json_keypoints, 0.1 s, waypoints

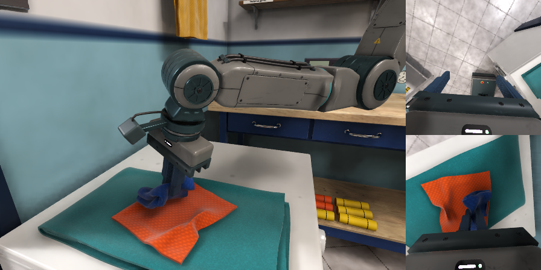R 699 -314 931, 12 -26 -96, 40 -87 29, 11. L 725 240 1108, 0 0 -100, 0 -100 0, 110. Camera 787 48 1167, -37 -86 -34, -92 40 -2
{"right": {"points": [685.0, -282.4, 1046.3, 693.0, -300.4, 926.9, 705.4, -327.4, 935.9]}, "left": {"points": [725.4, 240.1, 1228.3, 725.4, 175.3, 1108.2, 725.3, 305.3, 1108.4]}}

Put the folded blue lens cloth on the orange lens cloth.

{"right": {"points": [674.2, -260.5, 1022.4, 681.0, -275.8, 902.8, 692.3, -299.6, 909.6]}, "left": {"points": [724.9, 239.8, 1228.7, 725.0, 174.9, 1108.6, 724.9, 304.9, 1108.8]}}
